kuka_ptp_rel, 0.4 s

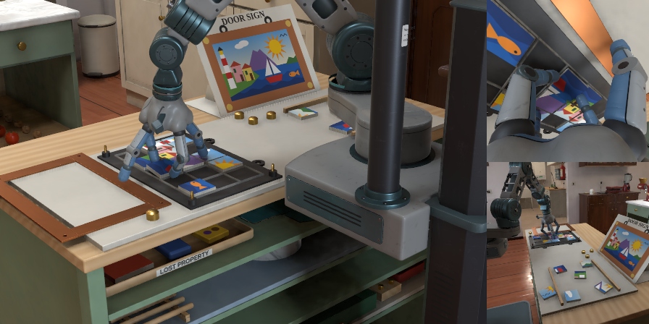R joints 22 -74 32 111 8 32 48, 490 223 840, 15 0 -99, 99 0 15, 51, tips 0 -34 157, 100 0 154, 0 36 157, -101 0 154. Torso joints 588. Base. Camera -838 1086 1493, 72 -58 -38, -64 -77 -2

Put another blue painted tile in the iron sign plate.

PTP_REL {A1 -0.12, A2 0.20, A3 0.86, A4 -0.13, A5 -0.09, A6 -0.69, A7 0.05}
GRIP(35.5)
SET_thumb({thumb_x 0.0, thumb_y -1.2, thumb_z 0.3})
SET_index({index_x 4.5, index_y 0.0, index_z -2.5})
SET_ring({ring_x -4.5, ring_y 0.0, ring_z -2.5})
